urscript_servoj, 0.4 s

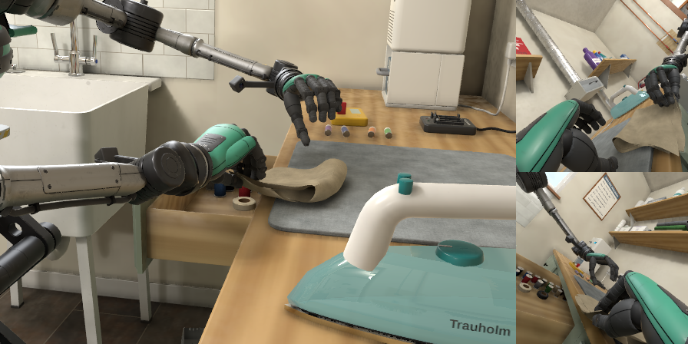R joints 62 43 -85 105 -152 -6 -149, 467 82 205, 28 68 -68, 26 63 73, 0, tips 13 35 125, 17 50 125, 4 50 126, -13 48 122, -27 48 110. L joints 58 64 -66 75 -8 57 74, 562 243 247, 31 -69 -65, -26 60 -76, 52, tips 15 -13 124, 21 -80 125, 4 -80 125, -13 -81 122, -27 -83 109. Torso joints 245. Camera 607 -720 471, -13 94 -31, 99 15 3
servoj([1.0753, 0.7453, -1.4809, 1.8353, -2.6542, -0.1111, -2.5991]) # right
rq_move(255) # right
set_thumb([0.013, 0.035, 0.125]) # right
set_index([0.017, 0.050, 0.125]) # right
set_middle([0.004, 0.050, 0.126]) # right
set_ring([-0.013, 0.048, 0.122]) # right
set_little([-0.027, 0.048, 0.110]) # right
servoj([1.0137, 1.1100, -1.1452, 1.3113, -0.1401, 0.9901, 1.2913]) # left
rq_move(117) # left
set_thumb([0.015, -0.013, 0.124]) # left
set_index([0.021, -0.080, 0.125]) # left
set_middle([0.004, -0.080, 0.125]) # left
set_ring([-0.013, -0.081, 0.122]) # left
set_little([-0.027, -0.083, 0.109]) # left
set_torso([0.245])

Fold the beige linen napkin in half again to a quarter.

servoj([1.0651, 0.7829, -1.4854, 1.8771, -2.6590, -0.1182, -2.6040]) # right
set_thumb([0.017, 0.061, 0.116]) # right
set_index([0.019, 0.037, 0.120]) # right
set_middle([0.004, 0.043, 0.123]) # right
set_ring([-0.012, 0.047, 0.121]) # right
servoj([1.1406, 0.9124, -1.1987, 1.0574, -0.2640, 1.2406, 1.3459]) # left
rq_move(116) # left
set_thumb([0.015, -0.014, 0.124]) # left
set_index([0.021, -0.081, 0.125]) # left
